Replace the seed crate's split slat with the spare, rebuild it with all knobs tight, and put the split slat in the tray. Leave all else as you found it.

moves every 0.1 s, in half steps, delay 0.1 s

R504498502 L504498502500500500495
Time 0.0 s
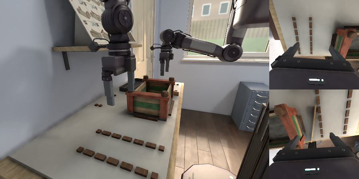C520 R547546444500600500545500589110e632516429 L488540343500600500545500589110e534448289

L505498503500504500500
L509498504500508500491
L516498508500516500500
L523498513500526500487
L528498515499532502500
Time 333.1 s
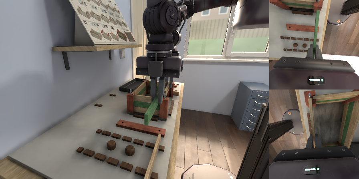C520 R540551392500600500407500538007e573456453 L515541333500600500592500462007e549444274

R504488502
R504486502
R502490501
R502494501
hold
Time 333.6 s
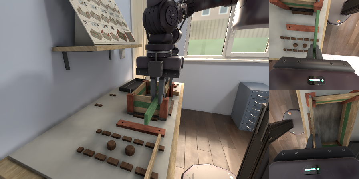C520 R540548392500600500407500538007e573455453 L515541333500600500592500462007e549444274

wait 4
R505500503
hold
hold
hold
R504492502e497484497
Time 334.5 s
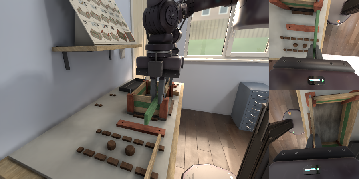C520 R540548392500600500407500538007e573455454 L515541333500600500592500462007e549444274

R505484504e496474498
R505472509e497466505
R509468519
R514474542 L504496502
R516484565e520498558
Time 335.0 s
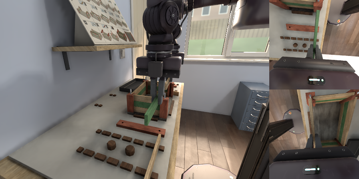C520 R540543395500600500407499538007e573448456 L515542333500600500592500462007e550444274

R520492582e529500571
R525498593e537494577
R528498597
R527498594
R528498597
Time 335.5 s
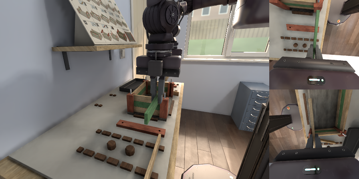C520 R546541417500600500407500538007e582447476 L515541333500600500592500462007e549443274

R527498598
R526500600
R524500597e558484551
R513502592501500503500
R499506583502502505500
